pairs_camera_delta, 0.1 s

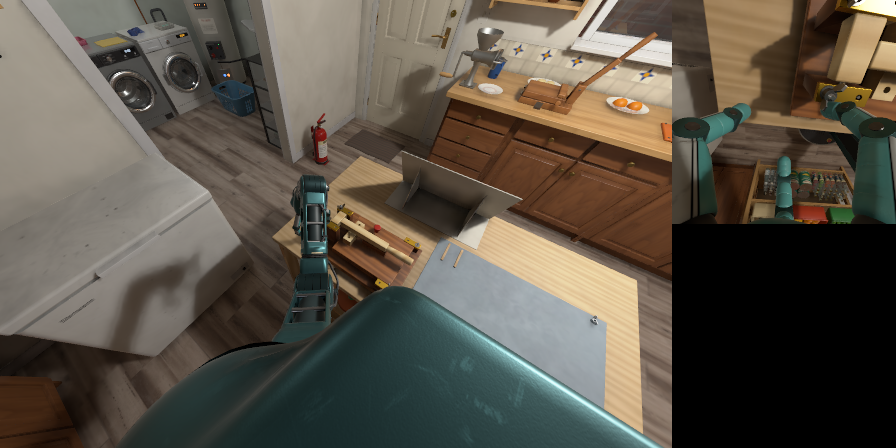R -97 -7 809, 0 60 80, 50 69 -52, 91, tips 0 -52 152, 49 28 152, -45 26 152. Base. Head -53 54. Camera 791, 0 -59 -81

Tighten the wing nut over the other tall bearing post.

position x=-3 y=-10 z=+6 rotation rx=+0.3 ry=-0.1 rz=+0.0 grip=-6 thumb thumb_x=+0 thumb_y=+0 thumb_z=+0 index index_x=-8 index_y=-4 index_z=+0 middle middle_x=-1 middle_y=+1 middle_z=+0 | base forward=+0 left=+0 turn_left=+0.0
